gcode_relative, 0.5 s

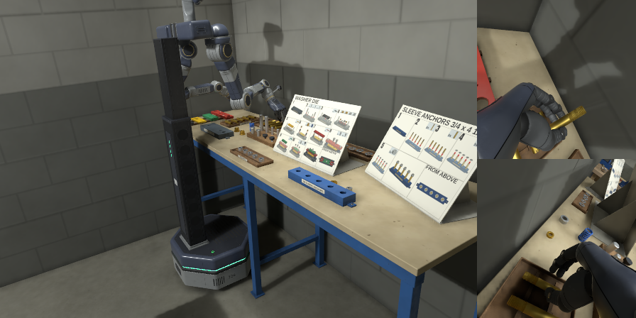R 506 -106 55, 16 1 -99, 8 -100 0, 24, tips 15 28 124, 24 66 125, 6 67 125, -10 40 66, -22 39 60. L 460 243 141, 74 -53 -42, -37 -84 40, 10, tips 15 -31 124, 23 -56 125, 6 -55 125, -10 -43 56, -22 -42 51. Base. Camera -663 -1770 595, 42 83 -35, 87 -48 -8

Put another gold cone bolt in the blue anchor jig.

T1 G91 G1 X2.5 Y0.0 Z-7.3 A0.0 B1.2 C0.0 S24.8
T2 G91 G1 X0.0 Y0.0 Z0.0 A0.0 B0.0 C0.0 S0.0
